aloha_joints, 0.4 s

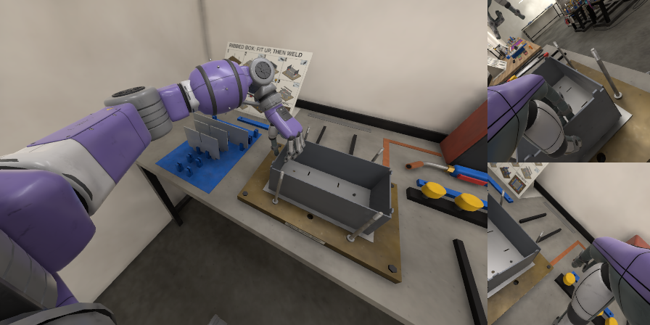R joints 106 67 -46 118 81 -88 29, 490 -251 251, 0 0 -100, 96 30 0, 72, tips 15 -12 123, 16 105 124, 6 44 74, -10 40 66. L joints 107 41 -72 74 119 -83 -75, 540 133 97, -3 -11 -99, 26 96 -11, 21, tips 15 -29 124, 21 -65 126, 4 -65 125, -12 -65 121. Torso joints 373. Base. Camera 173 42 432, 60 36 -71, 52 -85 0
[1.860, 0.710, -1.263, 1.294, 2.078, -1.441, -1.303, 0.22, 0.015, -0.029, 0.124, 0.021, -0.065, 0.126, 0.004, -0.065, 0.125, -0.012, -0.065, 0.121, 1.858, 1.171, -0.803, 2.059, 1.405, -1.535, 0.510, 0.75, 0.015, -0.012, 0.123, 0.016, 0.105, 0.124, 0.006, 0.044, 0.074, -0.010, 0.040, 0.066, 0.373, 0.000, 0.000, 0.000]

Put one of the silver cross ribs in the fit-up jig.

[1.871, 0.711, -1.257, 1.297, 2.081, -1.451, -1.291, 0.22, 0.016, -0.029, 0.125, 0.021, -0.065, 0.126, 0.004, -0.064, 0.125, -0.012, -0.066, 0.121, 1.858, 1.172, -0.803, 2.059, 1.406, -1.535, 0.510, 0.74, 0.016, -0.011, 0.123, 0.016, 0.105, 0.124, 0.006, 0.044, 0.074, -0.010, 0.040, 0.066, 0.373, 0.000, 0.000, 0.000]
